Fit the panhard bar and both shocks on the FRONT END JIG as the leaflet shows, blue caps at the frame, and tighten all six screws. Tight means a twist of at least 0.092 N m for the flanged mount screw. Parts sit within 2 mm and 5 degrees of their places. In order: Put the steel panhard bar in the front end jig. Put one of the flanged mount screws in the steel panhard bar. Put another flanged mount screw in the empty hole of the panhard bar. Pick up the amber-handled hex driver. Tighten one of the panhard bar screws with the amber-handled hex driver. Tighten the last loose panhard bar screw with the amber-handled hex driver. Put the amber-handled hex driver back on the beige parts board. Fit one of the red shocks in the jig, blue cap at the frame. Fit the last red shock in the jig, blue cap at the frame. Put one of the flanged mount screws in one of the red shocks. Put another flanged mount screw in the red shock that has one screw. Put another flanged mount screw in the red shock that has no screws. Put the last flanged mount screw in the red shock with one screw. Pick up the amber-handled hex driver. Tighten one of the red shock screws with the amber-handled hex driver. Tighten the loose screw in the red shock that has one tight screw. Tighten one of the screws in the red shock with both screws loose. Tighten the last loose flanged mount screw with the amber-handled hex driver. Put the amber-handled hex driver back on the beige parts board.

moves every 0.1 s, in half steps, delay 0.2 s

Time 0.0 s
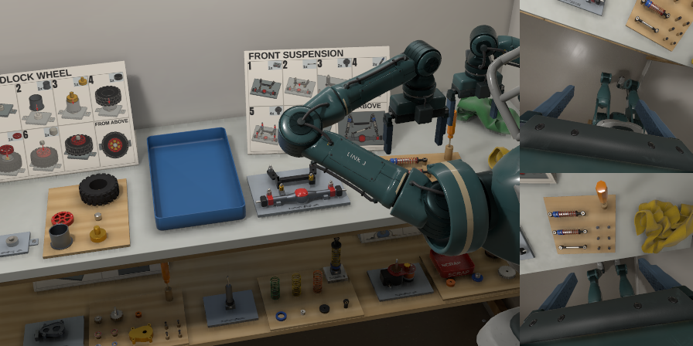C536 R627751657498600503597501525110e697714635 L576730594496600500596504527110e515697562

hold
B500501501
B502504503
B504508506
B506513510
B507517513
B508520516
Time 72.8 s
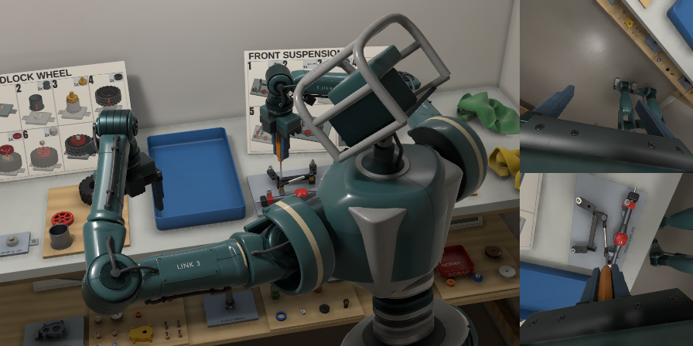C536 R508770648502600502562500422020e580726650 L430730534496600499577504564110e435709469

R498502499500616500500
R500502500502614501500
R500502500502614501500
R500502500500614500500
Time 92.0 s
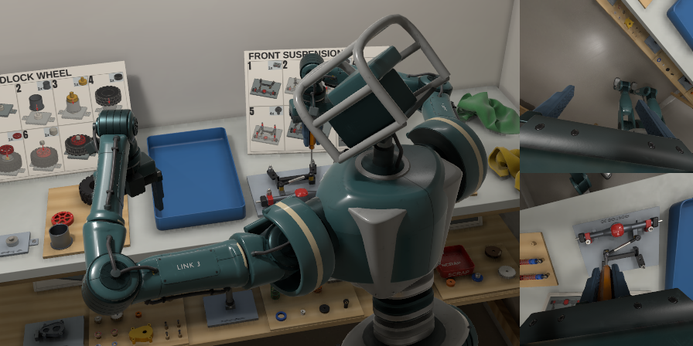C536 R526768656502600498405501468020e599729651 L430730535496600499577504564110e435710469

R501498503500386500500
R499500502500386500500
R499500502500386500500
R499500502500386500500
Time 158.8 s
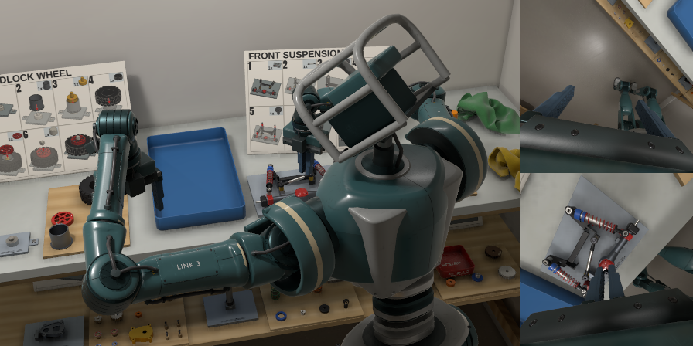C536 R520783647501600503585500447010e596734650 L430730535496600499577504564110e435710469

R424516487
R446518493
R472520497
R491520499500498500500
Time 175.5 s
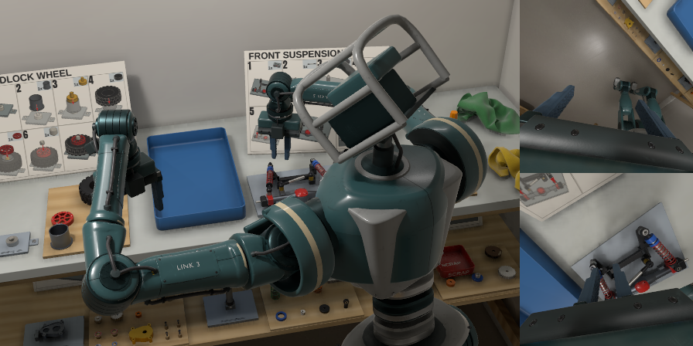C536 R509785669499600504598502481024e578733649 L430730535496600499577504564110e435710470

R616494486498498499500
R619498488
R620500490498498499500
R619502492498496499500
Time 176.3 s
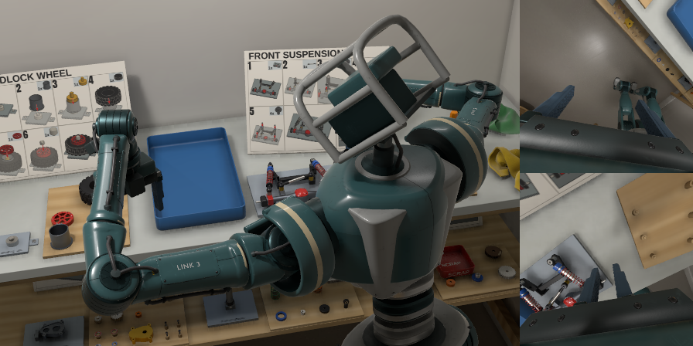C536 R560783665499600503599501484024e628730643 L430730535496600499577504564110e435710469

R618504510498498499500
R617508514498498499500
R618512517500498500500
R616516516500498500500
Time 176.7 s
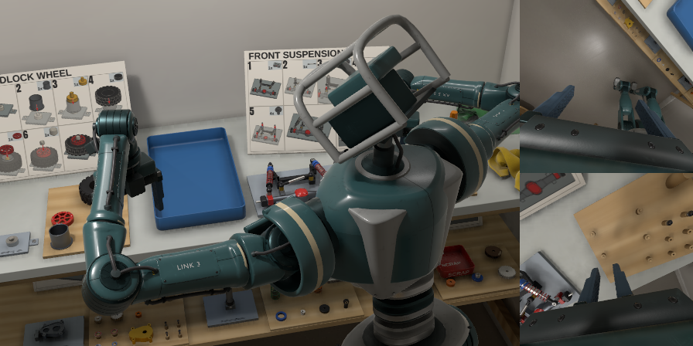C536 R586784667499600503599502485024e648725629 L430730535496600499577504564110e435710469

R608522518501498498500
R595526517
R573530514498498499500e513492478
R552532510e506500490
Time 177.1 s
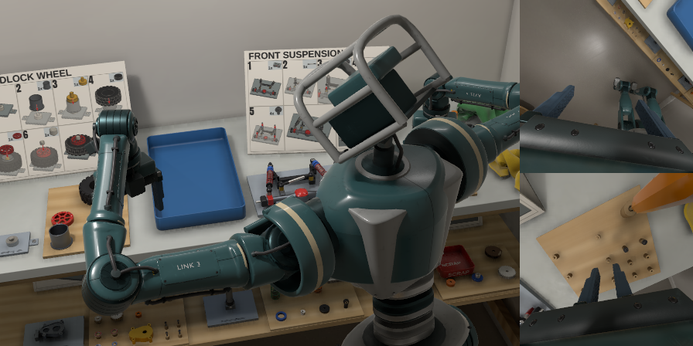C536 R610789671499600503599501487024e659718616 L430730534496600499577504564110e435710469

R526530507e501502498
R510522503e498502503
R502510501e498500503
Re499500502
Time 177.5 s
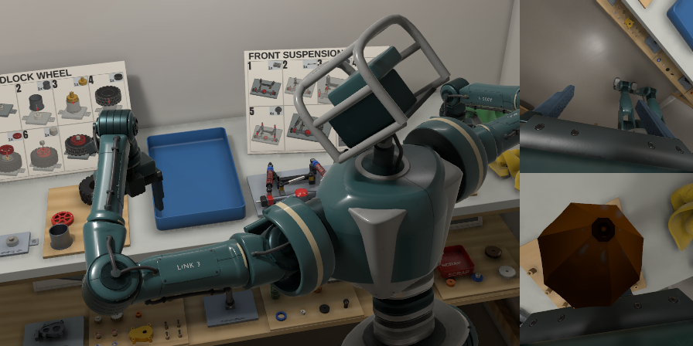C536 R620795673499600502599501488024e661717613 L430730535496600499577504564110e435710469

hold
hold
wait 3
R497508501
R496514500503500499500
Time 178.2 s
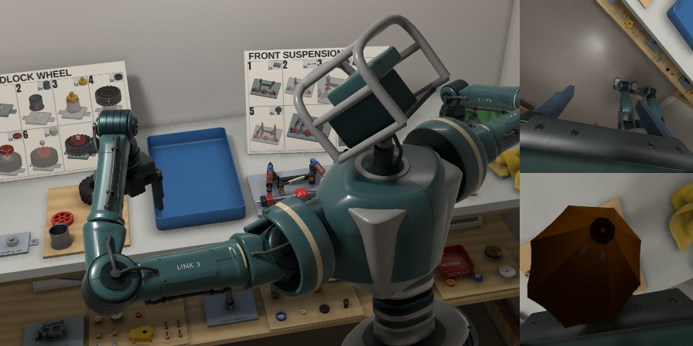C536 R620796673499600503599501488024e661717613 L430730535496600499577504564110e435710470

R497518498
R499516497500500500500
hold
R502502501
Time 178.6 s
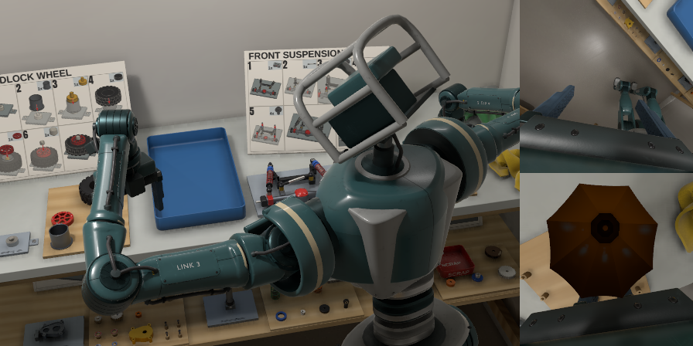C536 R619799673500600504599501488024e660717614 L430730535496600499577504564110e435710470

hold
hold
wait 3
R500500500500500500476
hold
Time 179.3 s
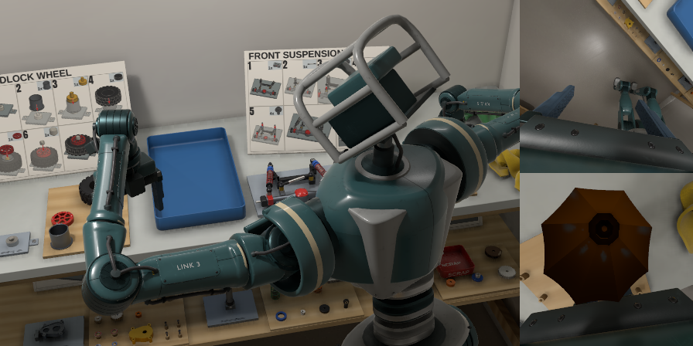C536 R620799673499600503599501488024e660718614 L430730535496600499577504564110e435710470

hold
hold
hold
hold
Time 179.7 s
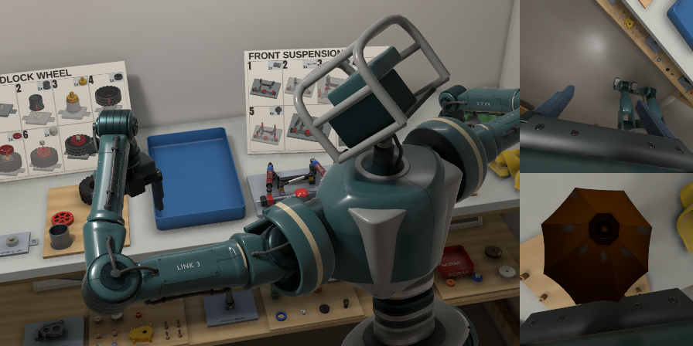C536 R620799673499600503599501488010e660718614 L430730535496600499577504564110e435710470

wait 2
R500490500
R498476499
R487458495
R471448487
R440450476
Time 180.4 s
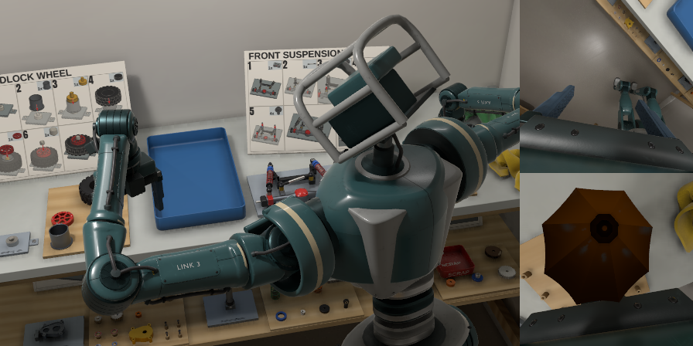C536 R620798673499600503599501488009e660717613 L430730535496600499577504564110e435710470

R413458466
R397468462500498500500
R394478460
R388486461
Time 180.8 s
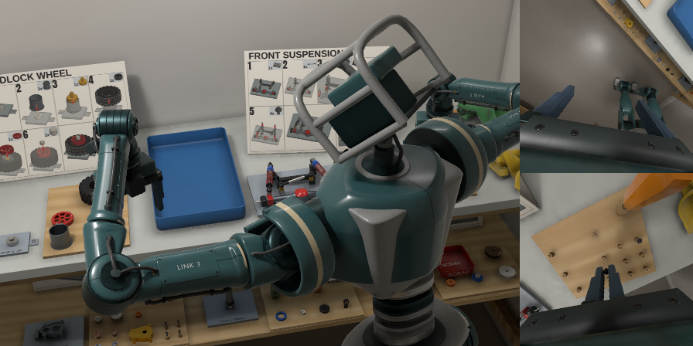C536 R607786667500600504599501488009e660718615 L430730535496600499577504564110e435710470

R384492463
R381494468e432532574
R381496473e416528573
R383500481500498500500
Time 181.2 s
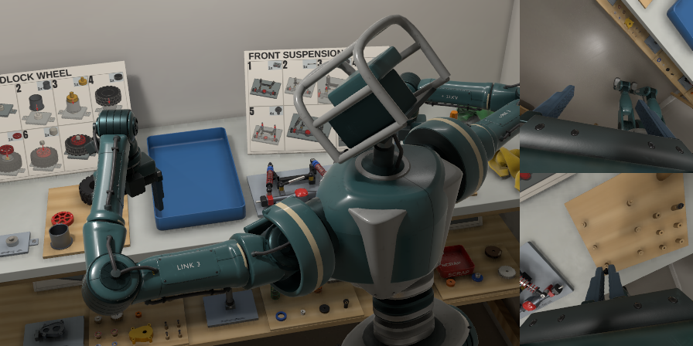C536 R583783659500600504599501488009e651724627 L430730535496600499577504564110e435710470

R386506483
R396510487
R408516487
R427522489
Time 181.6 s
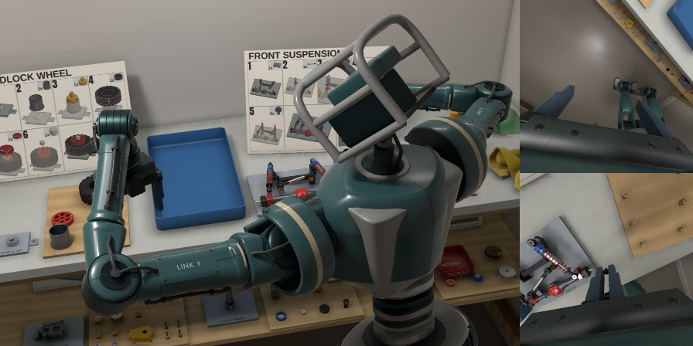C536 R557783654500600503599500489009e630730642 L430730535496600499577504564110e435710469

R448524494
R473522498
R493518500
R501510503
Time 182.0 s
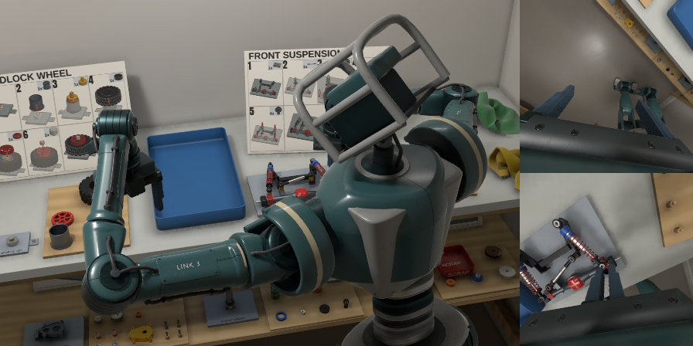C536 R541787652500600503599500489009e614735648 L430730535496600499577504564110e435710469

R502504501
hold
R500500500
hold
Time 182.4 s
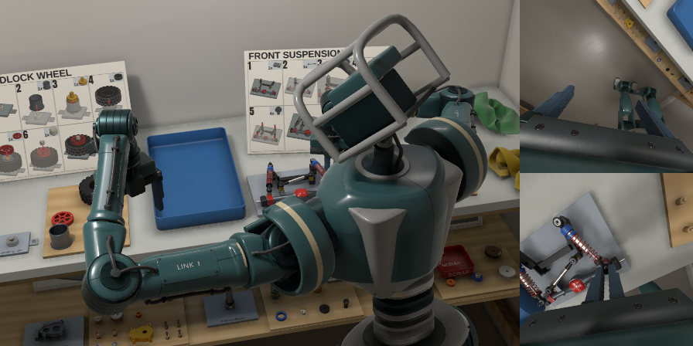C536 R540790652500600503599501489009e614736648 L430730535496600499577504564110e435710469

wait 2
R498500499
R498502499
R500504500
R500504500
R500504500
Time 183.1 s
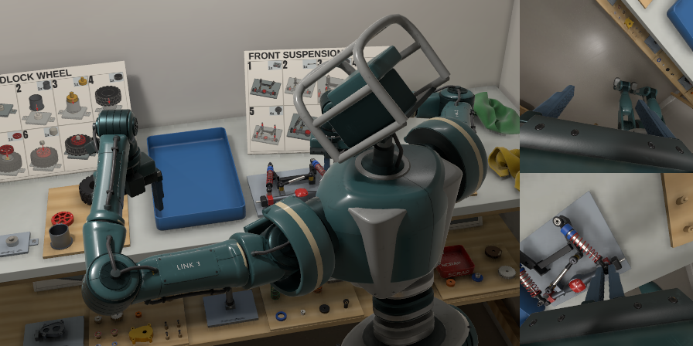C536 R540790652500600503599501489009e614736648 L430730535496600499577504564110e435710469

R500506500
R500506500
R502506501
hold
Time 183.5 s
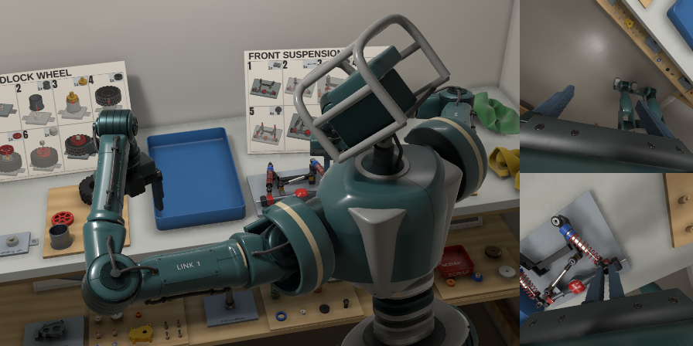C536 R540791652500600503599501489009e614736648 L430730535496600499577504564110e435710469

R502502501
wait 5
R500502500
hold
R500502500
hold
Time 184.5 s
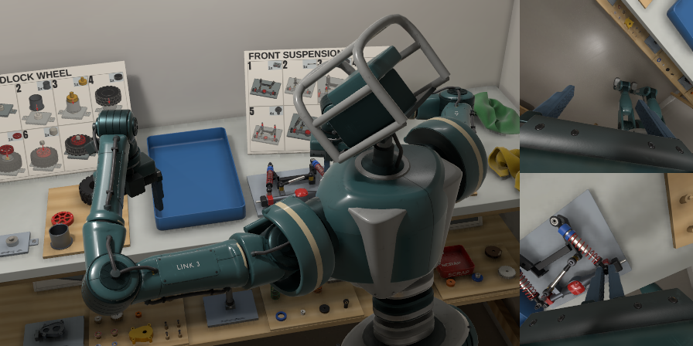C536 R540792652499600503599501489009e614737647 L430730535496600499577504564110e435710469

hold
hold
R500500500500500500515
hold
hold
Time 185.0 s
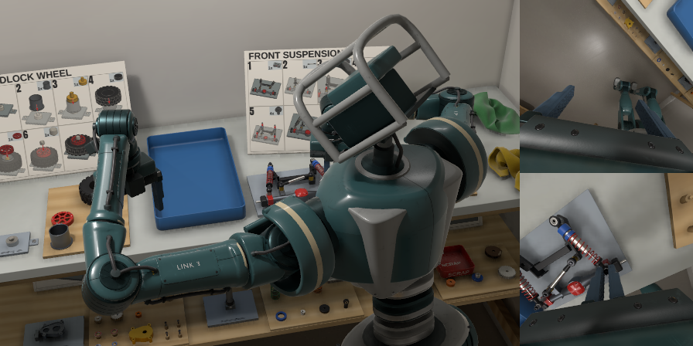C536 R540792652500600503599501489011e614737647 L430730535496600499577504564110e435710469

R500500500
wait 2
R500490500
R503478499
R515472498500498500500
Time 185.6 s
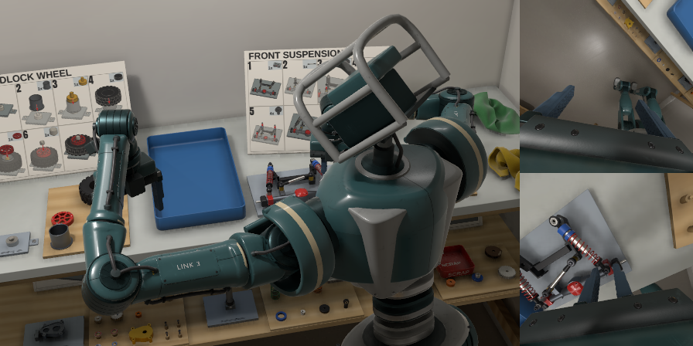C536 R540792652500600503599501489024e614737647 L430730535496600499577504564110e435710469

R533474496500496500500
R562478490500494500500
R589484484500490500500
R608488483500490500500
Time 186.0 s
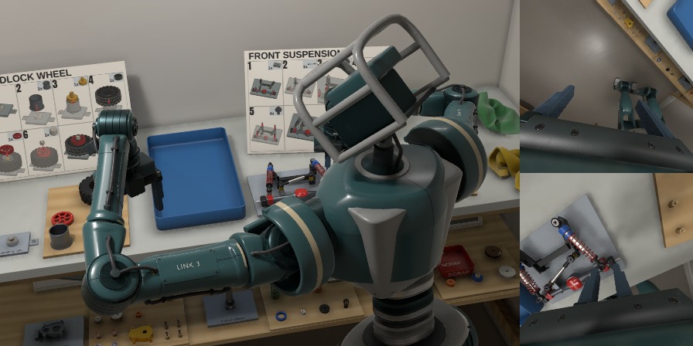C536 R543787651499600504600501491024e617734647 L430730535496600499577504564110e435710469

R617490488498488499500
R618494498498488499500
R620498507500488500500
R618504517500488500500
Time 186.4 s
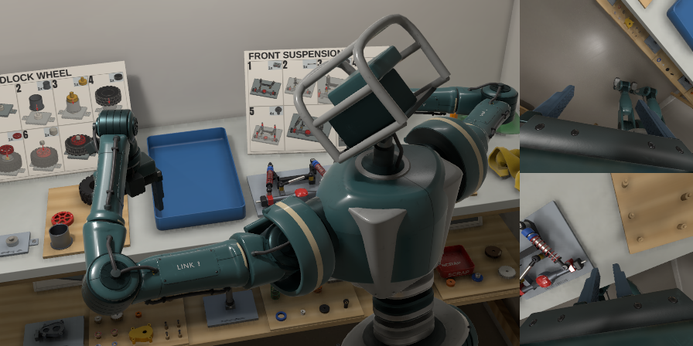C536 R565784648499600504600501498024e639728637 L430730535496600499577504564110e435710469

R615506527498488499500
R611506536498488499500e548472428
R607504543500488500500e534480439
R603508550501488498500e522482455
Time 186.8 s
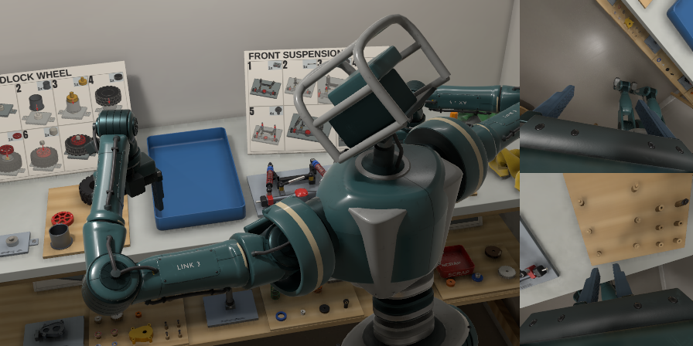C536 R591784652498600503600501508024e658719618 L430730534496600499577504564110e435710469

R603514555501488498500e513488471
R596518558501488498500e508496484
R584522558500490500500e502500497
R562532544500492500500
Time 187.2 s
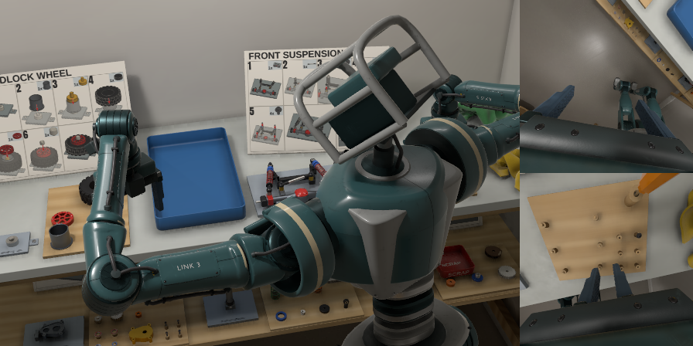C536 R614786663498600503599501517024e664715607 L430730534496600499577504564110e435710470

R542536532501494498500
R520532514
R505522503
R500512500
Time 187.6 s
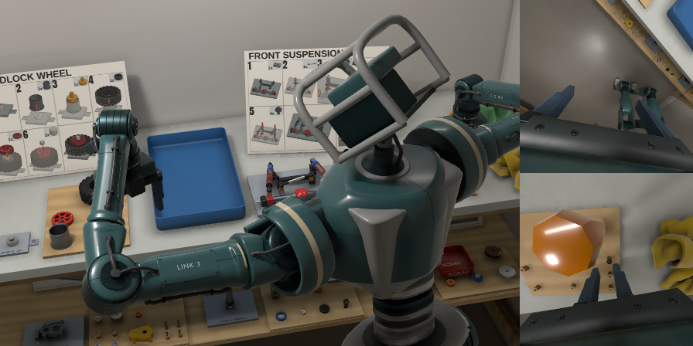C536 R628792673498600503597501523024e663715608 L430730535496600499577504564110e435710470

hold
hold
hold
hold
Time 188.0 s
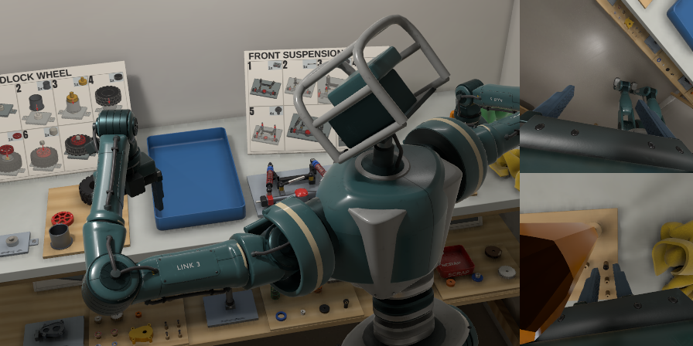C536 R629795673499600503597501523024e663716609 L430730535496600499577504564110e435710470

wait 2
R500508500
R498516499
R497518501
R499514502
R500508500
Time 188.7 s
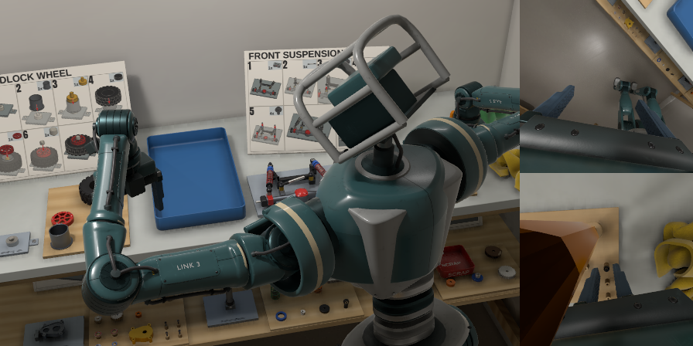C536 R629797673498600503597501523024e663716609 L430730535496600499577504564110e435710470

R500504500
hold
hold
hold
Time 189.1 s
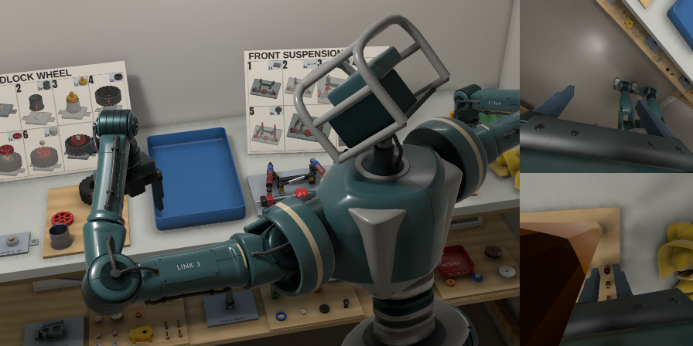C536 R629799673498600503597501523024e662716610 L430730535496600499577504564110e435710470

hold
hold
R501500498
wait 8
R500500500500500500476
hold
hold
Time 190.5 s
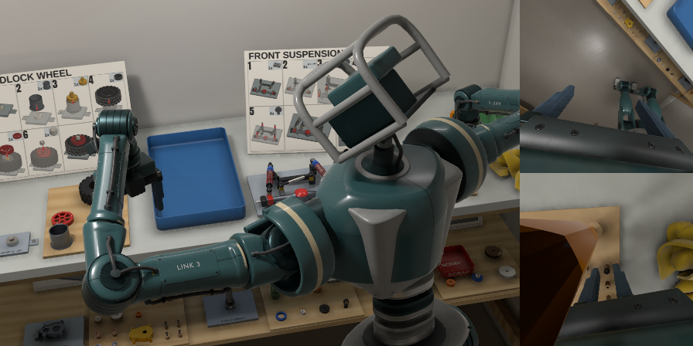C536 R629799673499600503597501523024e662716610 L430730535496600499577504564110e435710470

hold
hold
hold
hold
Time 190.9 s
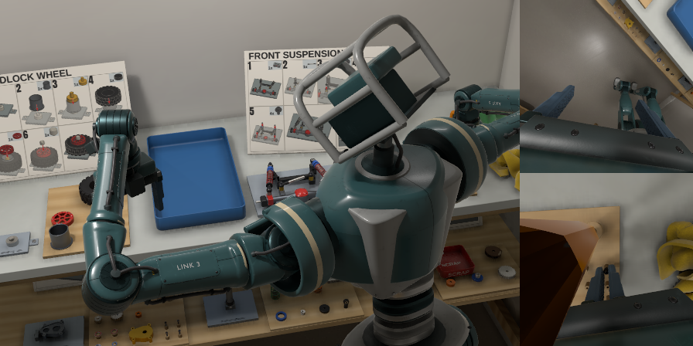C536 R629799673499600503597501523010e662716610 L430730535496600499577504564110e435710470

hold
R500488500
R499476497
R489464491
R475458480
R452460460
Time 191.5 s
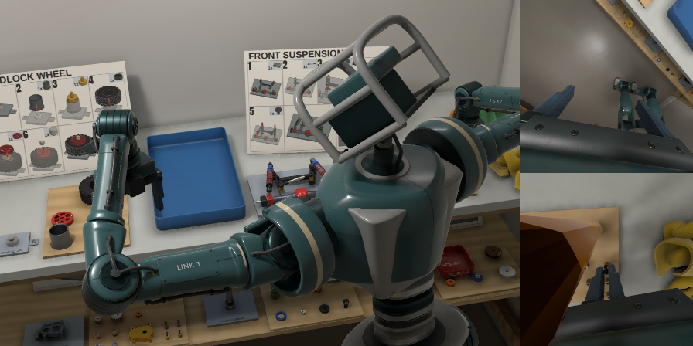C536 R629796673499600503597501523009e663716609 L430730535496600499577504564110e435710470

R432466443e505496487
R419472433e504504493
R414476430
R411482435
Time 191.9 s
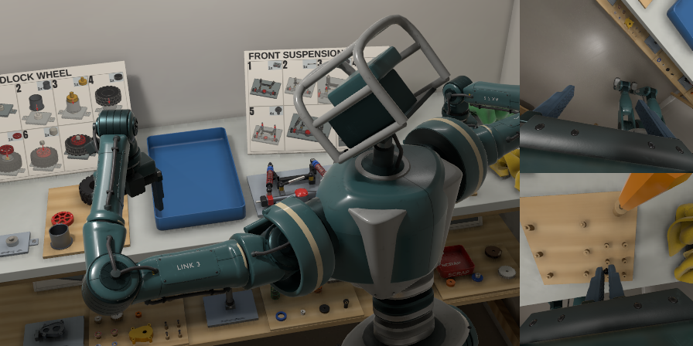C536 R617787663499600503597500523009e664714606 L430730535496600499577504564110e435710470

R402486441
R393490452
R389494464
R386494480499498502500
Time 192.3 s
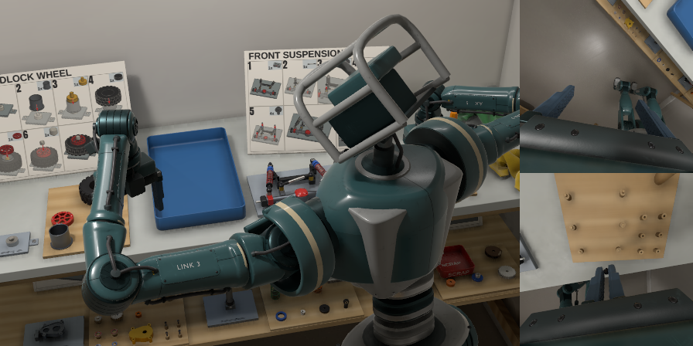C536 R599784650499600504597500523009e662716610 L430730534496600499577504564110e435710469

R384492498
R385496520
R387500537e394534579
R394502553e394522564
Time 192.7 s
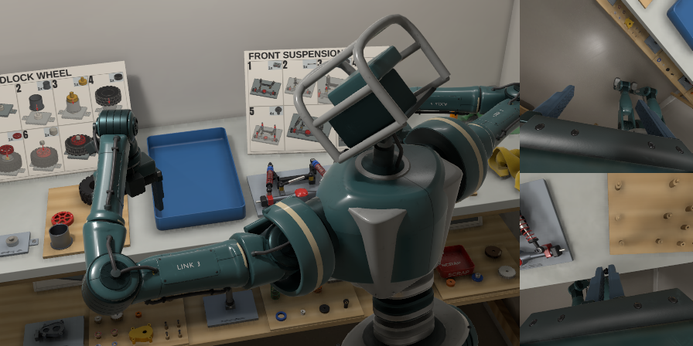C536 R571782646498600503597501524009e647725630 L430730535496600499577504564110e435710469

R403502565
R407506573
R411510575
R422514572
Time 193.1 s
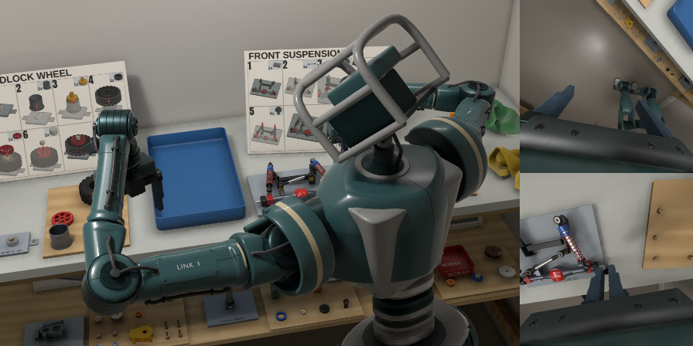C536 R548782658499600502597501523009e624731645 L430730535496600499577504564110e435710469

R435516566
R451518555502498501500
R465522539
R481522524
